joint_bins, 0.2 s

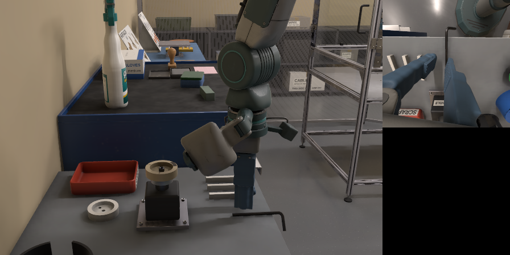R joints 38 35 124 -2 21 -34, 374 -275 32, -1 -1 -100, 4 100 -1, 22. Torso joints 228. Camera 354 342 392, 17 -92 -34, -98 -18 0

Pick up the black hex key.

128 127 128 121 132 198 64 128
